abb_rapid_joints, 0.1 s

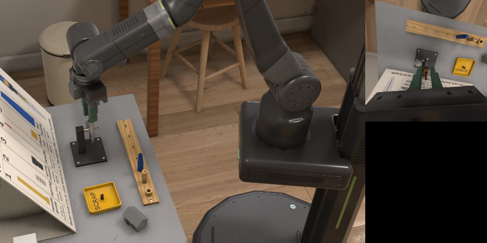R joints -21 37 80 0 63 163, 568 122 939, 0 0 -100, -61 79 0, 20. Torso joints 419. Camera 309 1238 1991, 2 -73 -69, -100 -7 5
MoveAbsJ [-20.7,37.2,80.0,-0.2,62.9,163.3], vmax, fine, tool0;
g_MoveTo 19.7;
Set_torso [418.6];

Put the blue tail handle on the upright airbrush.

MoveAbsJ [-20.7,36.8,79.7,-0.2,63.7,161.0], vmax, fine, tool0;
